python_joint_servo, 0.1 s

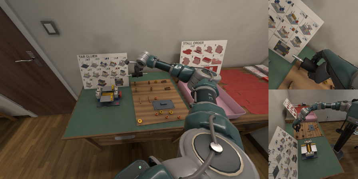R joints 71 63 -72 89 53 -66 54, 631 -368 156, 1 2 -100, 92 -38 1, 31, tips 15 24 124, 23 70 125, 6 70 125, -10 42 56, -22 41 52. Torso joints 699. Base. Head -30 47. Camera 123 -46 620, 59 -34 -73, -50 -86 0
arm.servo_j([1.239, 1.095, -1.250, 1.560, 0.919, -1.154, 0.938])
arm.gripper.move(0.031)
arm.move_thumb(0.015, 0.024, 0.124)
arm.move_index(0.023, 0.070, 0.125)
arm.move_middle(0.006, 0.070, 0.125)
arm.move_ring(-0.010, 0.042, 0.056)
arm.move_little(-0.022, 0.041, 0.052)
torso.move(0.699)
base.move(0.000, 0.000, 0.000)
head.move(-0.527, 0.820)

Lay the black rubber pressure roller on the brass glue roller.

arm.servo_j([1.289, 1.032, -1.231, 1.629, 0.897, -1.291, 1.020])
arm.gripper.move(0.016)
arm.move_thumb(0.018, 0.058, 0.112)
arm.move_index(0.022, 0.052, 0.120)
arm.move_middle(0.005, 0.054, 0.119)
arm.move_ring(-0.010, 0.043, 0.056)
arm.move_little(-0.021, 0.041, 0.051)
